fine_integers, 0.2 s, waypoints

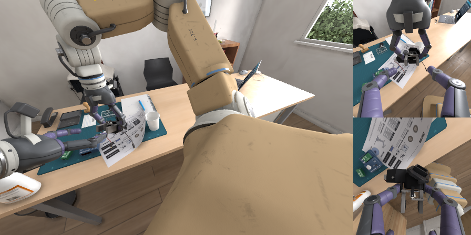R 387 -271 225, -2 9 -100, -99 -17 0, 45, tips 0 -30 146, 0 31 146. L 371 -190 273, 14 -81 -57, -99 -17 0, 67, tips 0 42 146, 0 -41 146. Camera 63 -80 530, 27 -69 -67, -93 -36 0
38667,-27120,22516,-23604,19851,1076,4474,0,-3011,14552,0,3123,14625,37066,-19041,27323,18020,-15173,9403,6702,0,4214,14605,0,-4149,14640

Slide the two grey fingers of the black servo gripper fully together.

38603,-27061,22570,-23606,19851,1068,3012,0,387,13120,0,-1681,12239,37122,-19081,27241,18175,-15113,9384,6737,0,4213,14610,0,-4148,14664
